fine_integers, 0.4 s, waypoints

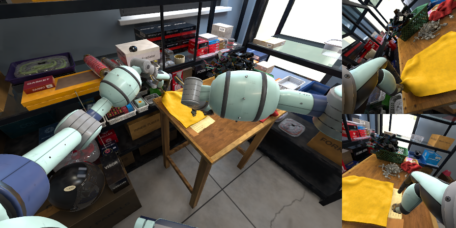R 589 -7 805, 28 20 -94, 59 -81 0, 20, tips 15 22 124, 15 71 125, 6 43 74, -10 40 66. L 754 189 776, 16 6 -99, -83 55 -11, 0, tips 15 -38 123, 17 -54 124, 7 -45 63, -10 -43 56. Camera 128 17 1207, 72 15 -68, 21 -98 0
58857,-672,80491,-28430,-9302,-5030,2017,1508,2208,12444,1530,7134,12540,622,4318,7422,-989,4029,6646,75387,18862,77571,-14211,26086,-404,0,1471,-3834,12302,1690,-5450,12384,660,-4478,6275,-1003,-4345,5581

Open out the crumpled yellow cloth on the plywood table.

59977,2569,76429,-26960,-12240,-4853,1956,1502,2253,12444,1511,7170,12543,687,4328,7449,-1009,4032,6595,75401,18875,77557,-14209,26089,-407,0,1847,-6504,11065,2089,-3032,11143,657,-4460,6298,-1080,-4293,5546
